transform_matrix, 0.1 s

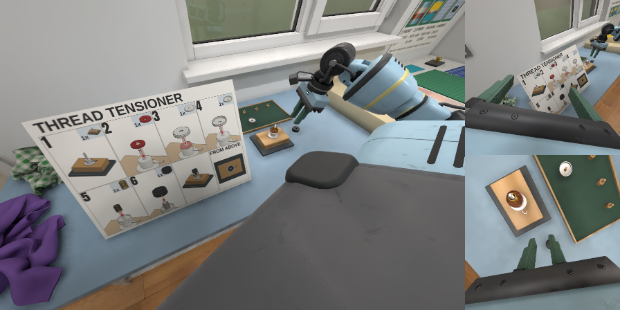R 401 -552 846, 21 9 -97, 83 -55 13, 25. L 421 147 1109, 58 -76 -28, -79 -47 -38, 110. Base. Head -42 50. Camera 202 -52 1202, 48 -43 -76, -67 -74 0
right matrix: 0.522 0.827 0.208 0.401 0.832 -0.548 0.089 -0.552 0.188 0.126 -0.974 0.846; gripper: 0.025
left matrix: -0.162 -0.795 0.585 0.421 -0.446 -0.470 -0.762 0.147 0.880 -0.384 -0.279 1.109; gripper: 0.110
base: 0.000 0.000 0.000
head: -0.734 0.871

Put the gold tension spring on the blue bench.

right matrix: 0.634 0.728 0.259 0.400 0.736 -0.672 0.088 -0.539 0.238 0.135 -0.962 0.854
left matrix: -0.162 -0.795 0.585 0.422 -0.446 -0.470 -0.762 0.147 0.880 -0.384 -0.279 1.109
head: -0.732 0.872
